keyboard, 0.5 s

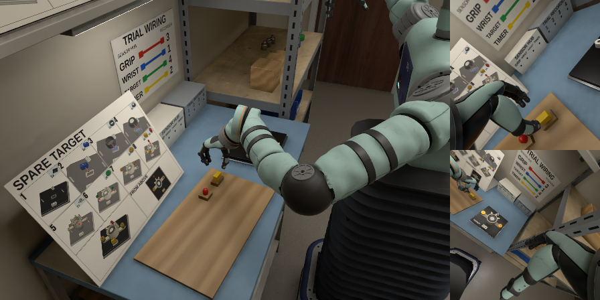R 350 278 1017, 30 94 -17, -81 34 48, 81, tips 13 -10 103, 18 89 104, 3 90 105. L -29 630 759, 1 100 0, 89 -1 -46, 37, tips 13 -14 104, 20 -64 105, 5 -64 105. Base. Camera 712, 0 61 79, 100 0 0

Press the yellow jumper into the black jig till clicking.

L> f5 s1 x1
